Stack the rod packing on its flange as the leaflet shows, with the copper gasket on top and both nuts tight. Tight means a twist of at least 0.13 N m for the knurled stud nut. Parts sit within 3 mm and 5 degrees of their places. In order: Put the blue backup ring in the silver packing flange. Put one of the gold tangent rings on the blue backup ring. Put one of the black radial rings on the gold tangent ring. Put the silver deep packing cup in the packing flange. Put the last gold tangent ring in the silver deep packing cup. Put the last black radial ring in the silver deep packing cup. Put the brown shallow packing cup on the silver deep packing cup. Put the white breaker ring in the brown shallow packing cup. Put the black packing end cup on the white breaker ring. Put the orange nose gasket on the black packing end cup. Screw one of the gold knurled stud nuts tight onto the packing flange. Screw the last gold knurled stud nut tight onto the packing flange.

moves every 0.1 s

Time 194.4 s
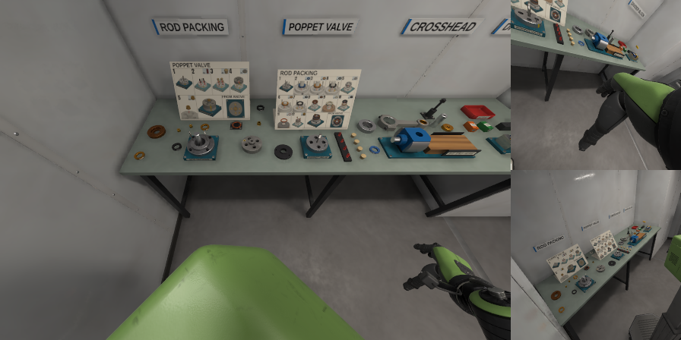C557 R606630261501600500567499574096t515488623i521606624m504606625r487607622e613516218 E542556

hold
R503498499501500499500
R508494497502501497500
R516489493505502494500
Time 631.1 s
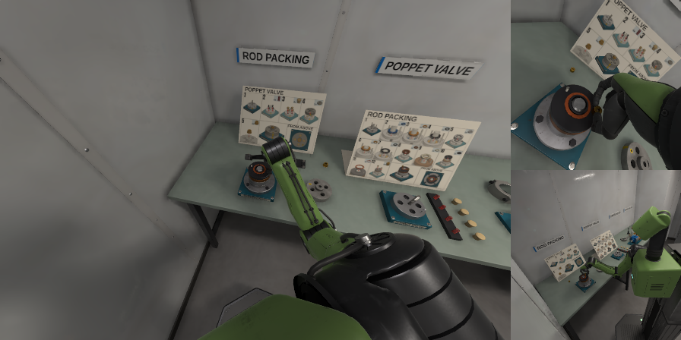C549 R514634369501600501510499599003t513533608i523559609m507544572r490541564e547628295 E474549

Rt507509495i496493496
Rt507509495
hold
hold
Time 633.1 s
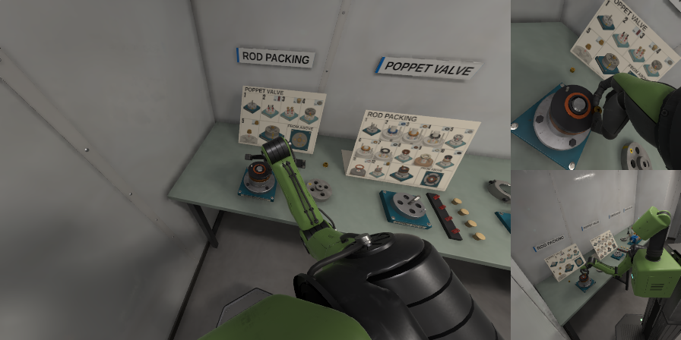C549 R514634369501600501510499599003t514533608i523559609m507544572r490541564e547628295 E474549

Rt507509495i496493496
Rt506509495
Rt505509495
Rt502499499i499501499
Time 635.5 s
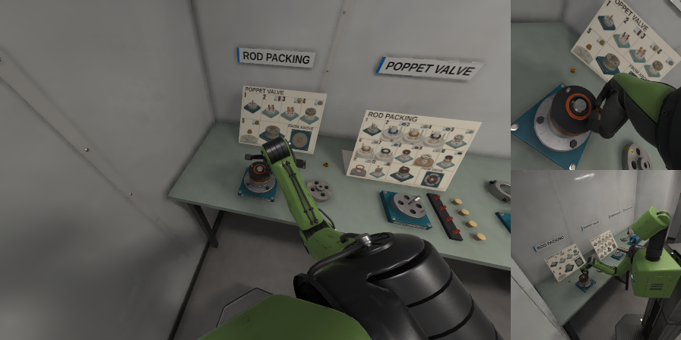C549 R514634369501600501510499599005t520532607i519559608m507544572r490541564e548628295 E474549

Rt500497500i499506500
Rt498497500i500505500
Rt494499500i505502500
Rt489501500i509498500
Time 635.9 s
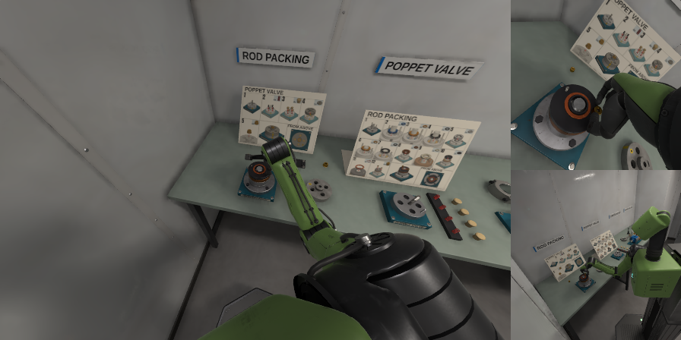C549 R514634369501600501510499599010t516530607i521565609m507544572r490541564e547628295 E474549

Rt488502500i511496500
Rt492503500i506495500
Rt499506499i500493498
Rt505510498i495490497
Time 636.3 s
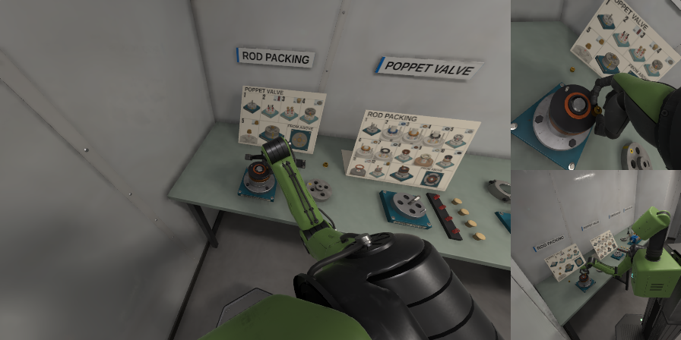C549 R514634369501600501510499599003t507533607i528557608m507544572r490541564e547628295 E474549

Rt507512497i494490496
Rt508508497i496494497
hold
Rt508508496i496494496
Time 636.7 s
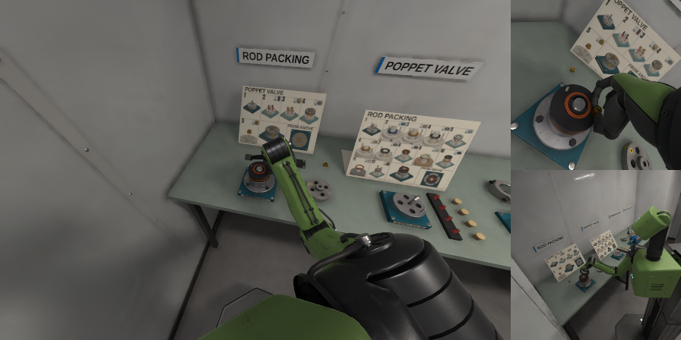C549 R514634369501600501510499599001t510534607i526556608m507544572r490541564e547628295 E474549

Rt508508496i495495496
Rt508508496
Rt509508495i496493496
hold
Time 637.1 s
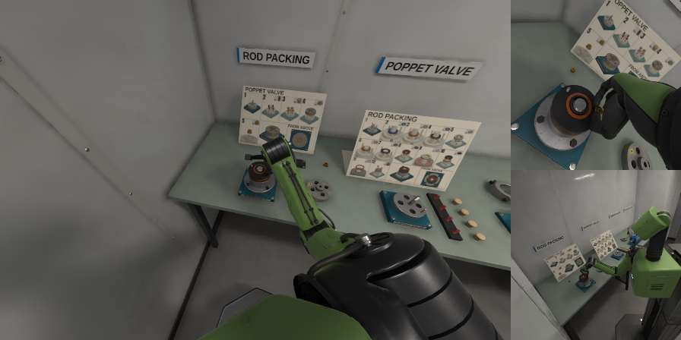C549 R514634369501600501510499599004t515533607i522559609m507544572r490541564e548628295 E474549

Rt506509495i498492496
Rt505509495
Rt502499499i498503499
Rt500497499i499506499
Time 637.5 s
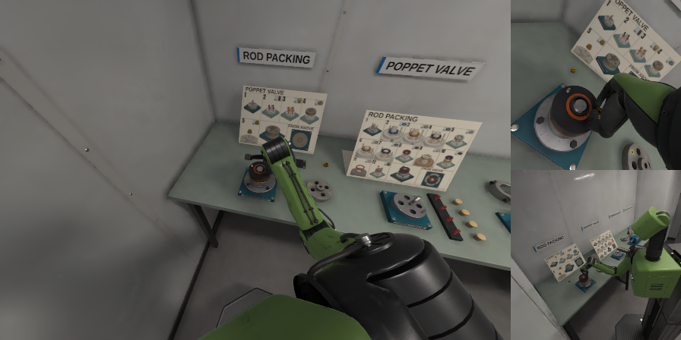C549 R514634369501600501510499599002t521534606i519559609m507544572r490541564e548628295 E474549

Rt498495500
Rt495497500i503504500
Rt490500500i507500500
Rt488502500i511497500
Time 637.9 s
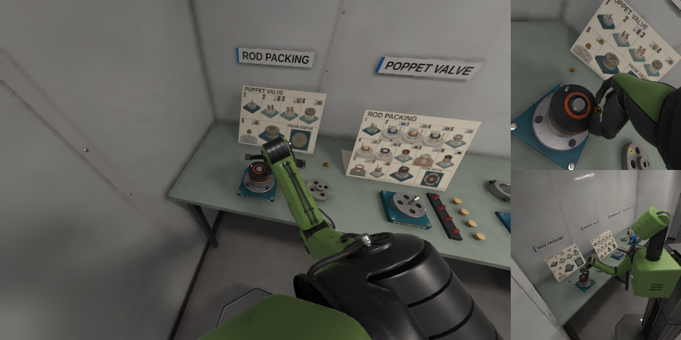C549 R514634369501600501510499599009t513530606i523564608m507544572r490541564e547628295 E474549

Rt490503500i508495500
Rt497505500i503494500
Rt503508499i497491498
Rt507511497i494490496
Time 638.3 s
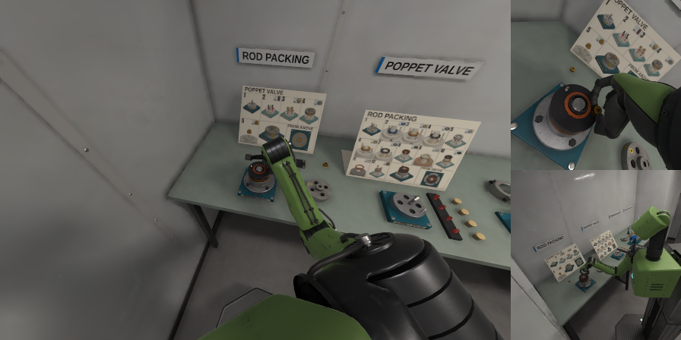C549 R514634369501600501510499599001t508534607i527555607m507544572r490541564e547628295 E474549

Rt508509498
Rt507508497
Rt508507496i496494496
Ri495494496
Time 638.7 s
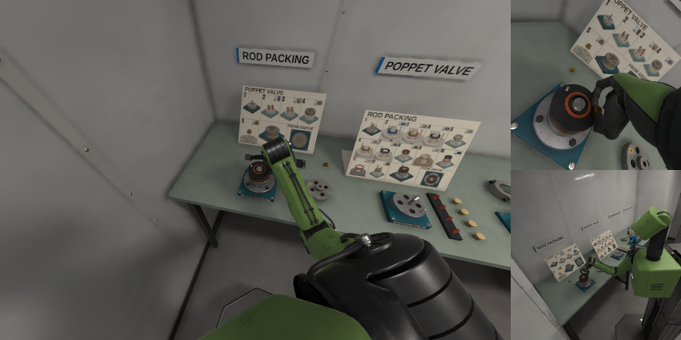C549 R514634369501600501510499599001t510534607i526556608m507544572r490541564e547628295 E474549

Rt508508496
Rt509508496i496494496
Rt508508496i497493496
Rt507508495
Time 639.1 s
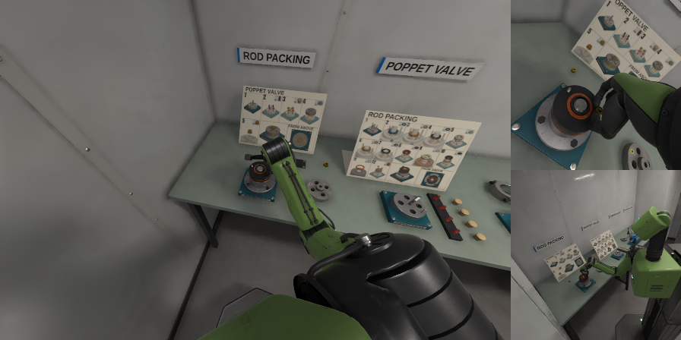C549 R513634369501600501510499599002t518534607i521557609m507544572r490541564e548628295 E474549

Rt505509495i498493496
R504501500500501500500t500497500i498504500
Rt499493502i498508501
Rt498492502i498509501
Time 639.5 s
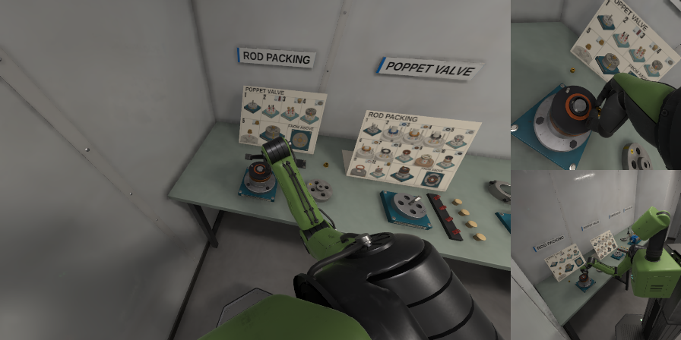C549 R514634370501600501511499599006t521532606i518562609m507544572r490541564e548628295 E474549

Rt495495501i501505500
Rt492499500i506501500
R498500500t488501500i510498500
Rt488503500i510496500
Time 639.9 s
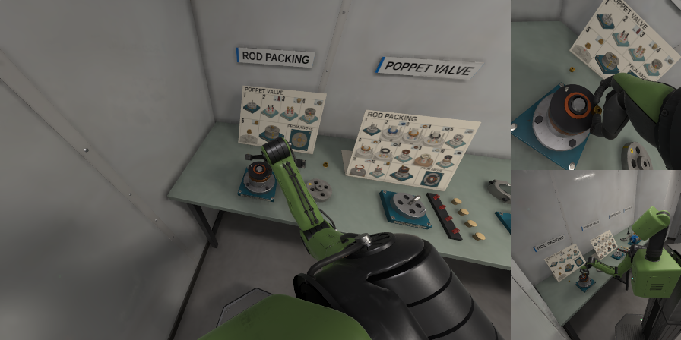C549 R514634369501600501511499599009t510530607i526564609m507544572r490541564e548628294 E474549

R499500500t494504500i505495500
Rt501507499i499492498
R500500500t506510497i494490496
Rt507511497i494490496
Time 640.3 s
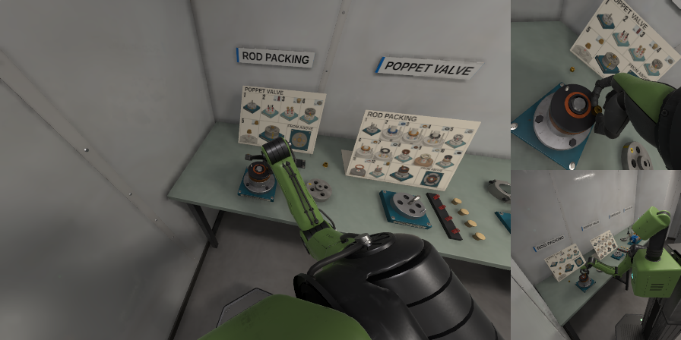C549 R514634369501600501511499599001t508534607i526556608m507544572r490541564e547628295 E474549

Rt508508497i497494497
Ri496494497
Rt509507496i496494496
Ri495494496
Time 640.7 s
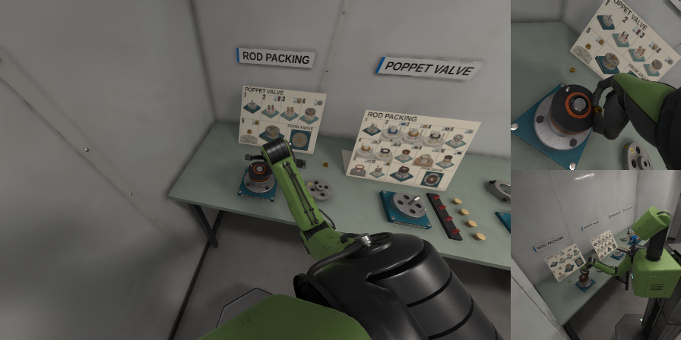C549 R514634369500600501511499599002t511534607i525557609m507544572r490541564e548628295 E474549

Rt508508496
Rt507508495i496494496
Rt506509495
Rt505509495
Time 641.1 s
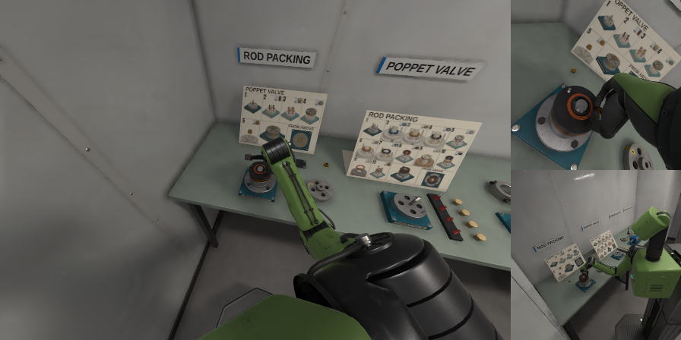C549 R514634369500600501511499599001t520535606i520557608m507544572r490541564e548628294 E474549

Rt503508496
Rt499495501i498506501
Rt498492502i498509501
Rt497492502
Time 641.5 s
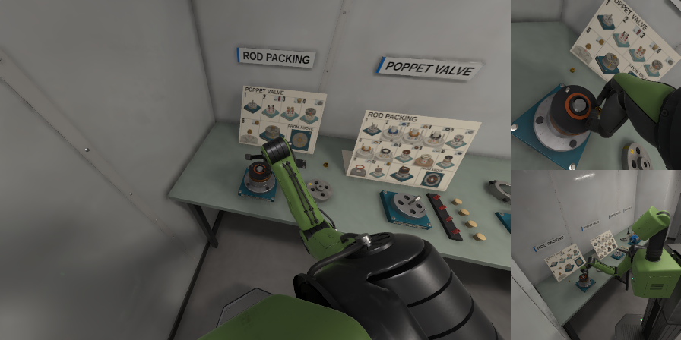C549 R514634370501600501511499599007t521532606i518563609m507544572r490541564e548628295 E474549

Rt493496500i504503500
Rt489500500i508499500
Rt488502500i511496500
R498500500t491503500i507495500
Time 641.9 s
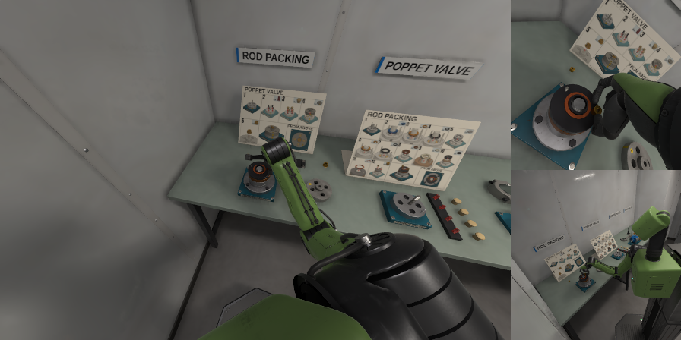C549 R514634369501600501511499599008t509531607i528562609m507544572r490541564e548628294 E474549

Rt498506499i502494498
Rt504509498i496491497
Rt507511497i494490496
R500500501t508509497
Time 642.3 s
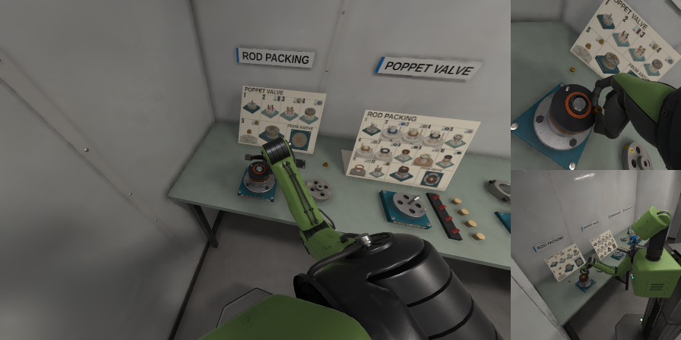C549 R513634369500600501511499599001t508534607i526555608m507544572r490541564e547628295 E474549

R500500501
Rt508508496
Rt508508496i496495496
Rt508508495i495495496
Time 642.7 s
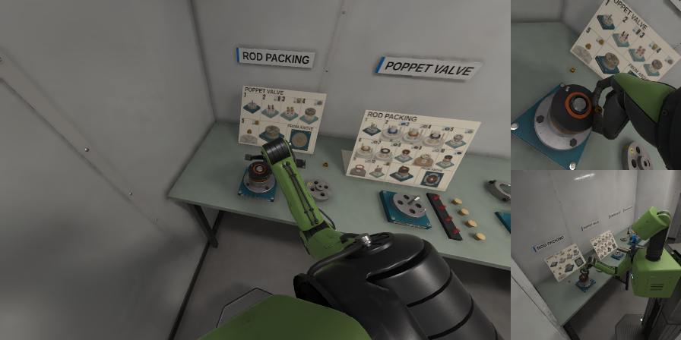C549 R513634369500600501511499599002t512534607i525556608m507544572r490541564e548628295 E474549

Rt508508495
Rt506508495i496494496
Rt505508495
R504501501t504508496
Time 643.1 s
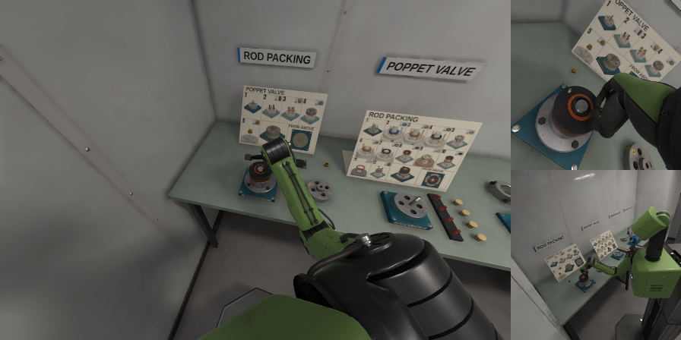C549 R514634369500600501511499599000t521538604i519556607m507544572r490541564e548628294 E474549

Rt500503498i500496497
R505499498t498496501i499503500
Rt498491502i498509501
Ri498509501
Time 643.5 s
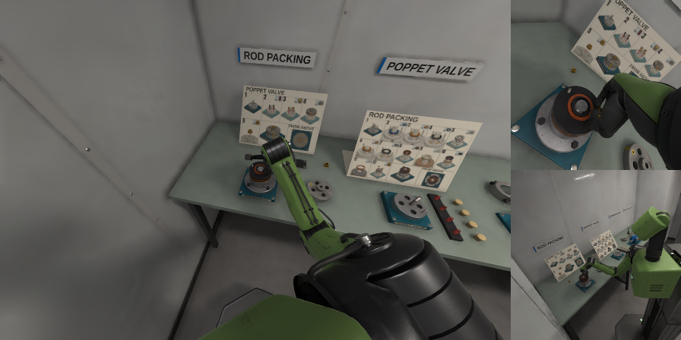C549 R514634369501600501511499599003t520533605i519558607m507544572r490541564e549628294 E474549

Rt499494502
Rt499498501
R498501500
hold
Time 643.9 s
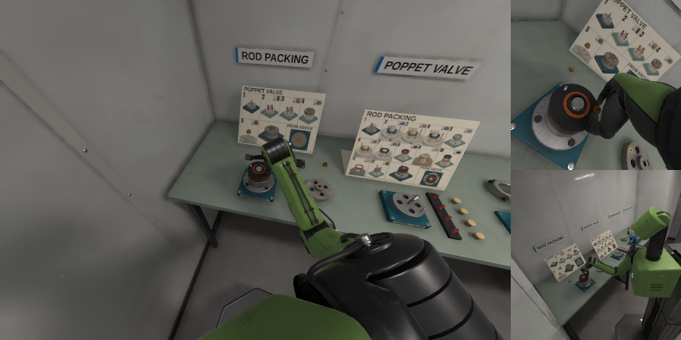C549 R514634369501600501511499599010t519530606i517565608m507544572r490541564e547628294 E474549

R497500500t500499500m500500501
R500499500500499500500t498498500i500501499r500499502
Rm500500501
R500500500500500500500t499505500i501495500m500499502
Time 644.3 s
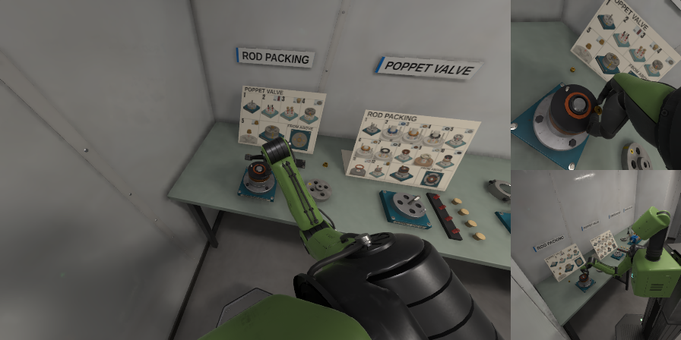C549 R513634369501600501510499599012t517528606i517565607m507544573r490540566e547628295 E474549

Rt500505500i501495500
R501500500i500495500
R501500500t500498500i500495500
Ri500499500
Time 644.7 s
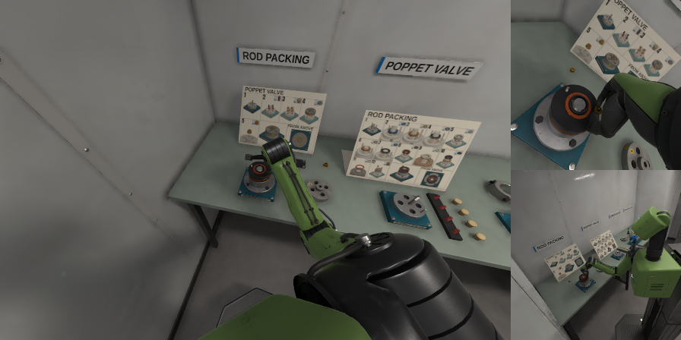C549 R514634370501600501511499599006t518530607i518560608m507543574r490540566e548628295 E474549

Rt500502498i501497498m500500499
Rt500506497i501496497m500500497r500500497
Rt500508497i501494496
Rt500506497i501493496m500500497r500500497
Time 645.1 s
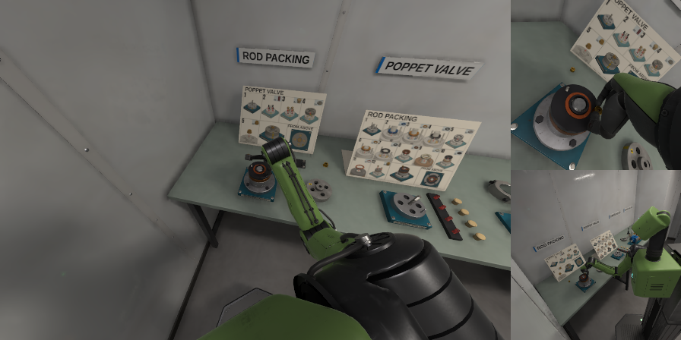C549 R514634369501600501511499599005t518532606i518560608m507543572r490540563e548628295 E474549

Rt500506498i501492497m500500497r500500497
Rt500503499i501494498m500500497
Rt500502499i501495498m500500497r500500497
Rm500500497r500501497
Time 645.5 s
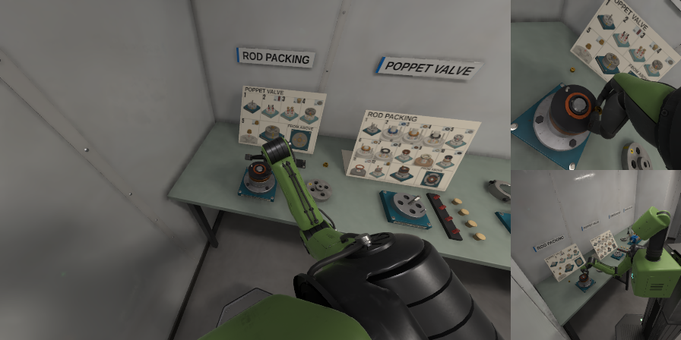C549 R514634369501600501510499599005t518532607i518560608m507544568r490540560e547628295 E474549

Rm500500497r500501498
Rm500501498r500501499
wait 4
Rr500501500
Rt500503498i501494497m500500499r500501499
Rt500504498m500500498
Rt500505497i501493496r500501498
Rt500506497i501492496
Rm500501499
